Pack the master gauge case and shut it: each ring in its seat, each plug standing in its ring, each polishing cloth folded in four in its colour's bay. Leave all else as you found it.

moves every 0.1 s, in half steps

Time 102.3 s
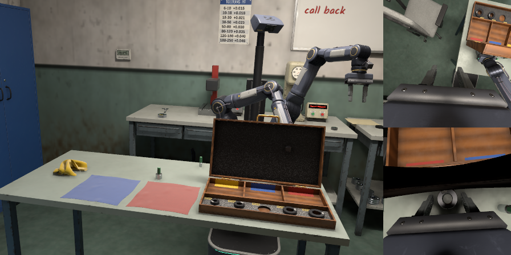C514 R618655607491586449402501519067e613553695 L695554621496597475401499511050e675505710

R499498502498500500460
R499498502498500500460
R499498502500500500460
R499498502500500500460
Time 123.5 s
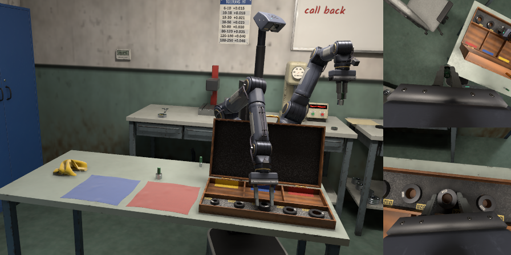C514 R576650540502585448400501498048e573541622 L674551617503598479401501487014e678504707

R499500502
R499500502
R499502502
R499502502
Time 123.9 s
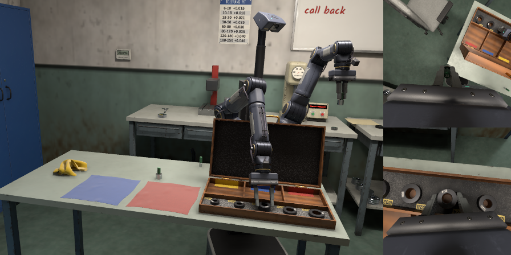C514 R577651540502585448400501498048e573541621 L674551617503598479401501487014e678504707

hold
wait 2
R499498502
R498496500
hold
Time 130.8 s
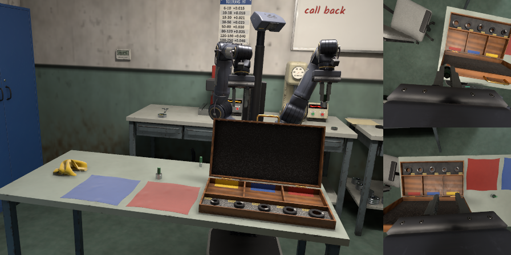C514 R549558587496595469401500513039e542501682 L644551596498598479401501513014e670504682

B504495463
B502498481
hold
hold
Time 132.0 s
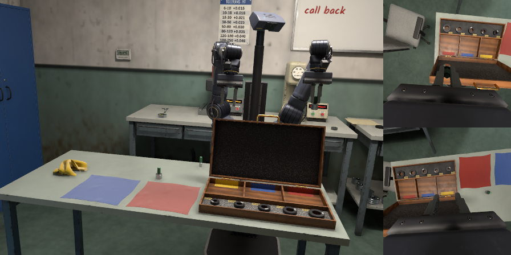C514 R539558589494595470402500520039e539501685 L632553586497598479402501519014e664504669

L459520421
L457518424
L459522430
L464528435
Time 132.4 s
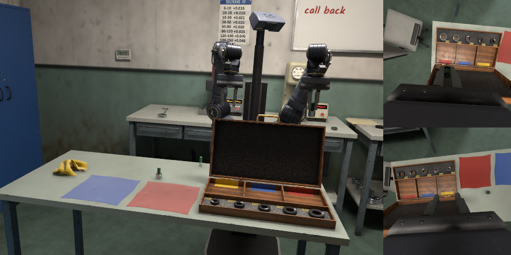C514 R539558589494595469402500520039e539501685 L623557569497598480402501519014e657507652

L467536440
L471544445500500500500
L472554451
L473560457
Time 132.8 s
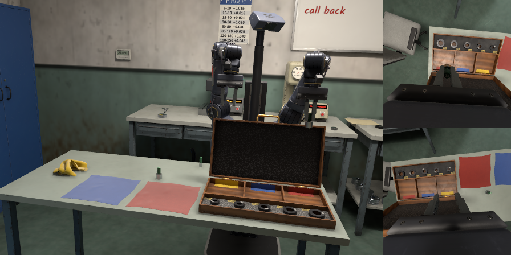C514 R539558589494595470402500520039e539501685 L617567557497598480402501519014e651511640

L475572463
L478578468
L479584472
L478584474
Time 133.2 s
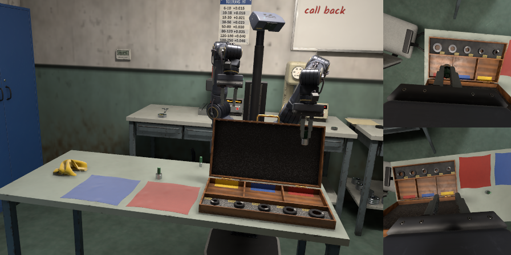C514 R539558589494595470402500520039e539501685 L612583549497598480402501520014e647516632

L478586476
L478584478
L481584480
L479584480
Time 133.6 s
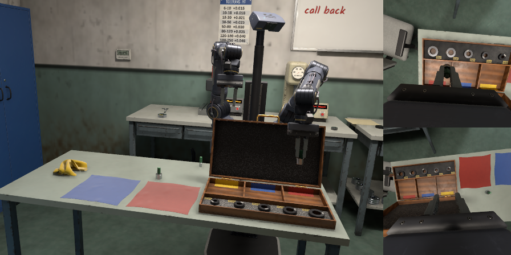C514 R539558589494595470402500520039e538501685 L608601544497598480402501519014e643522623

L478584478
L478584478
L480586476
L480582478
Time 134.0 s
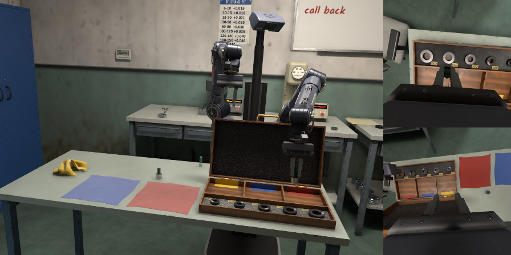C514 R539558589494595469402500520039e539501685 L603620539497598480402501520014e638531615

L483566481
L489548486
L494524493
hold
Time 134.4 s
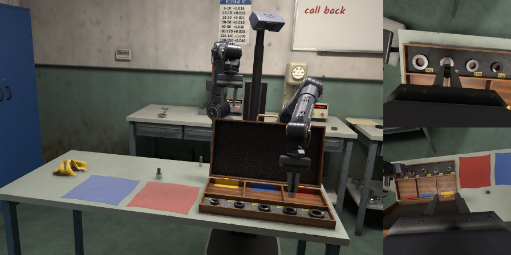C514 R539558589494595470402500520039e538501685 L601631535497598480402501519014e635539610

hold
hold
L500510502
L502524501
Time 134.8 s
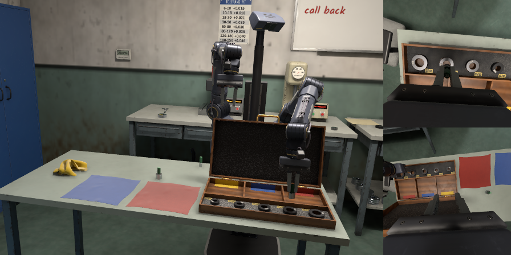C514 R539558589494595470402500520039e538501685 L601632535497598480402501520014e635539610

L502536501500498500500
L502538501
L500534502
L500528502
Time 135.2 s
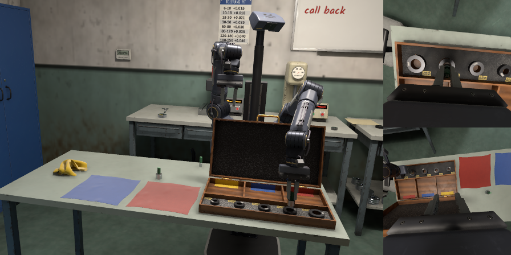C514 R539558589494595470402500520039e538501685 L601640535497598480402501519014e634543608

L499518502
L500512502
hold
hold
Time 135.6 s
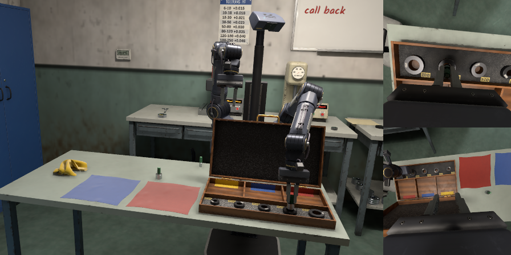C514 R539558589494595470402500520039e538501685 L601643535497598480402501519014e633544607

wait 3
L498500500
L496502501
L497504503
L499502502
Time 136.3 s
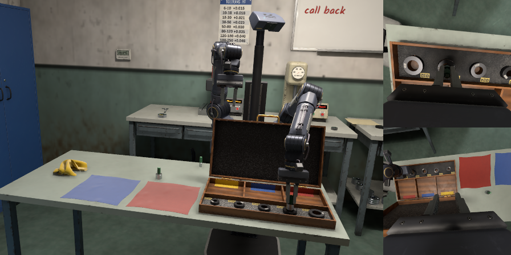C514 R539558589494595470402500520039e538501685 L600643535497598480402501519014e633545607

L501502504
L500502502
L500502502
L500502502
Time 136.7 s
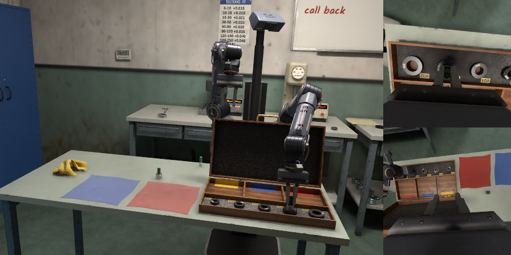C514 R539558589494595470402500520039e538501685 L601644535497598480402501519014e633545606

hold
L500502502
hold
hold
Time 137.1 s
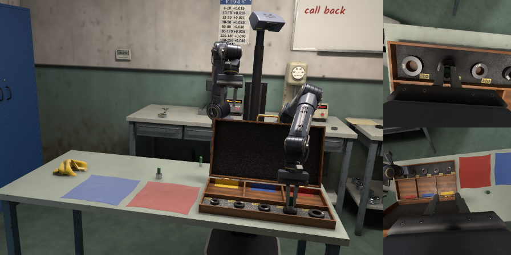C514 R539558589494595470402500520039e538501685 L601645535497598480402501519014e633546606

hold
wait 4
L500500502
L500502502
L500504502
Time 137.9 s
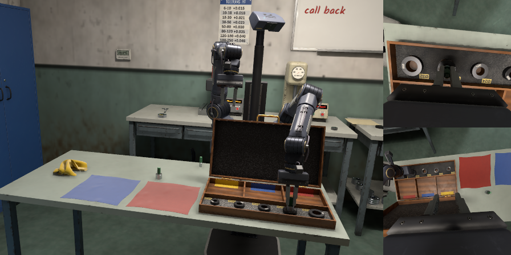C514 R539558589494595470402500520039e538501685 L601646535497598480402501519014e633546606

L500504502
L500506502
L500506502
L500506502
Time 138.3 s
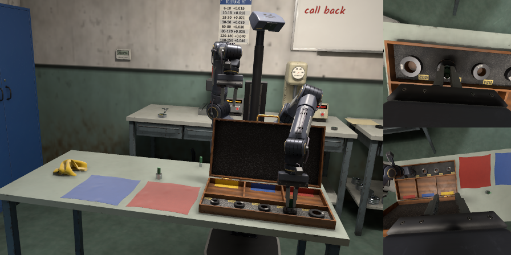C514 R539558589494595470402500520039e538501685 L601647535497598480402501519014e633547606

L500504500
L500504502
L500504502
L500504502
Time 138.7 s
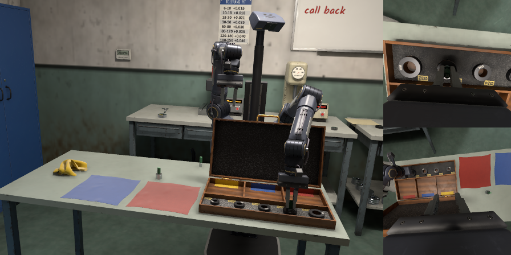C514 R539558589494595470402500520039e538501685 L601649535497598480402501519014e632548605

hold
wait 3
L499498502500500502526
hold
hold
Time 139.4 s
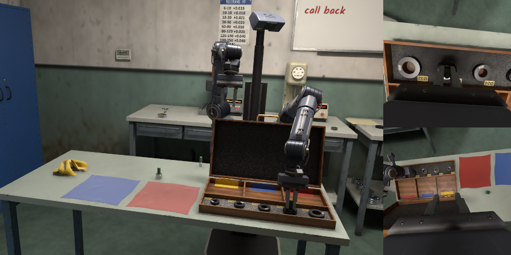C514 R539558589494595470402500520039e538501685 L601649535496598480402500519014e633548605

hold
hold
hold
hold
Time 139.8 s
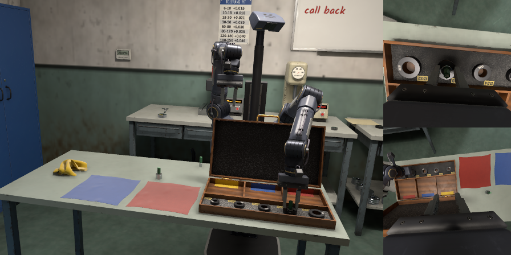C514 R539558589494595470402500520039e538501685 L601649535496598480402500519040e633548605

hold
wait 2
L500484502
L501466504
L501444504
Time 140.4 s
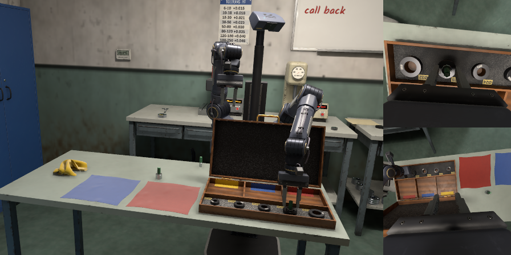C514 R539558589494595470402500520039e538501685 L601646535496598480402500519040e633546606

L503428505
L505416511e518458523
L508414519498500499500e521454528
L514416523e522450534
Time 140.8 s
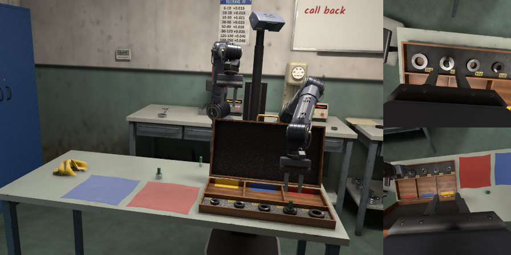C514 R539558589494595470402500520039e538501685 L602630537496598479402500519040e637537611

L517422527498500500500e521450536
L519420530
L520414532498500500500
L518410535
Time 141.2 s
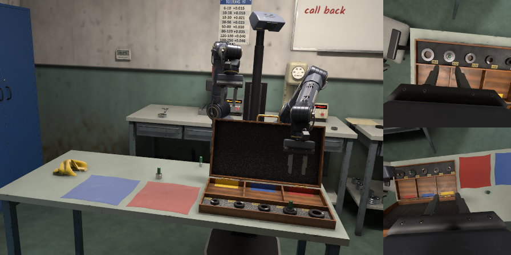C514 R539558589494595470402500520039e539501685 L606613542496597477402500519040e641526620

L518410535498500500500
L518408535
L518408533498500500500
L518408533
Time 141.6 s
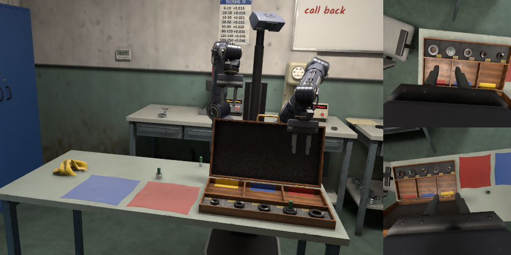C514 R539558589494595470402500520039e539501685 L609594549495597476402500519040e646517631

L518410535498502499500
L522416540
L523424546498500500500
L526430551
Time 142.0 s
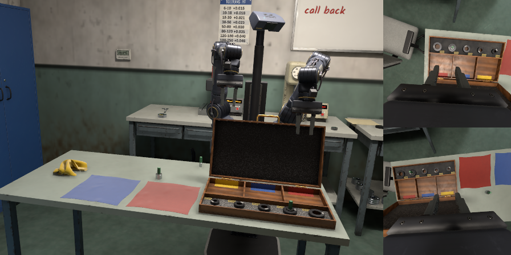C514 R539558589494595470402500520039e539501685 L614577557495597474402500519040e651510642

L530436559498498500500
L534444566498498500500
L536450574496496501500
L536458582
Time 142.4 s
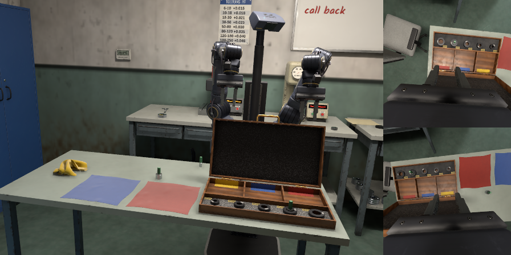C514 R539558589494595470402500520039e539501685 L621565570495596472402500518040e658506656

L537462586498496499500
L539466585498496500500
L543468584496496501500
L534474568
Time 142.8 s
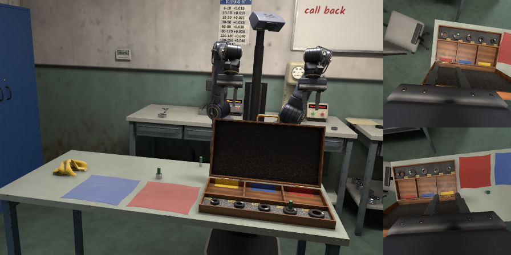C514 R539558589494595470402500520039e539501685 L629558587495595469401500515040e666504675

L524478550500498500500
L513488528
hold
hold
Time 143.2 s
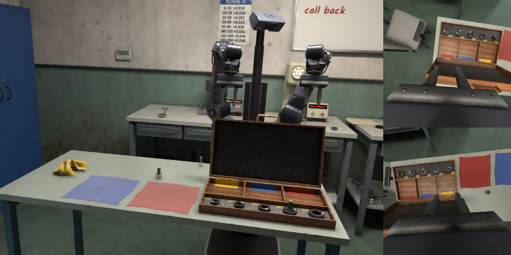C514 R539558589494595470402500520039e539501685 L632555594496595469401500514040e669505681

hold
B499500500
B492499500
B479498500
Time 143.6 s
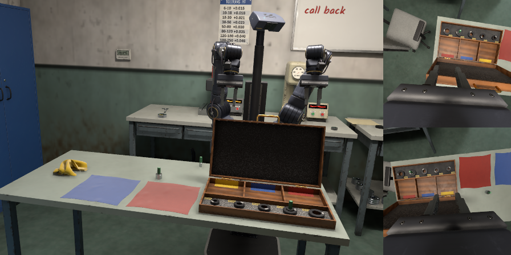C514 R539558589494595470402500520039e539501686 L632556594496595470401500514040e669505682

B463496501
B451495502
B443493502
B440493502
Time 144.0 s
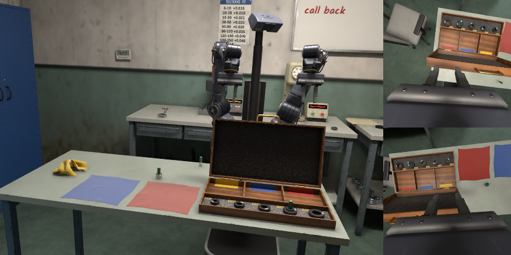C514 R542558609494595469402500519039e540501705 L635555614496595469401500514040e671505702

B440493502
B447494502
B455495502
B470497501
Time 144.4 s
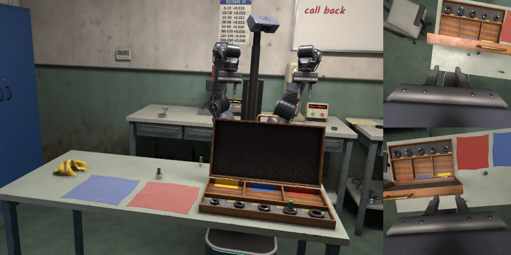C514 R544558631494595469402500519039e542501726 L637555636496595469401500513040e673505724

B484499500
hold
L498502492500500500500
hold
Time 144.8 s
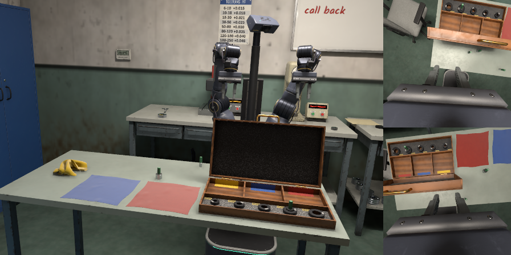C514 R544558634494595469402500519039e543501730 L637556639496595469401500513040e673505728

hold
hold
hold
hold
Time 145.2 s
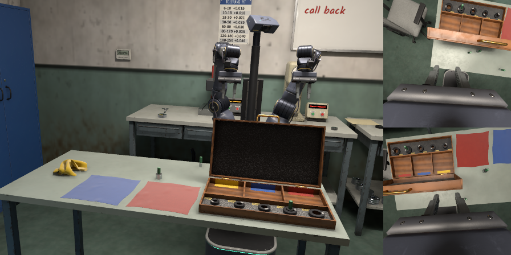C514 R544558634494595469402500519039e543501730 L637555640496595469401500513040e673505728

R489510513502502500500
R475524526504502499500 L497500505
R459542543506504499500 L487512507498500500500
R448554551506504499500 L476528510
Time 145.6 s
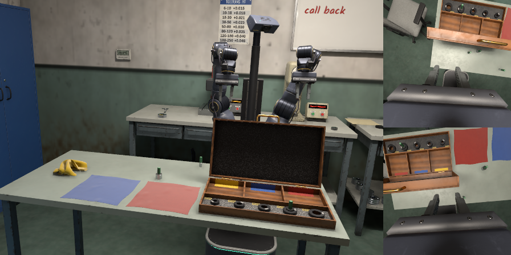C514 R540563638494596472402500520039e540500733 L636556640496595469401500513040e673505728

R443562556508506498500 L460552512496500501500
R445562554508506498500 L448566514494500499500
R445562556508504498500 L446574515494500499500
R446562560508504498500 L448572514494498501500
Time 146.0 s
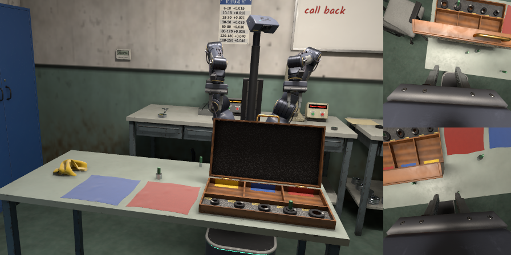C514 R529576649495597477403500524039e531501739 L627569642496594465401501513040e673505726

R450566557510506498500 L446574515
R456570549510506498500 L444574513494500501500
R466578539506504499500 L443576511494500501500
R477586534 L443576511494500501500
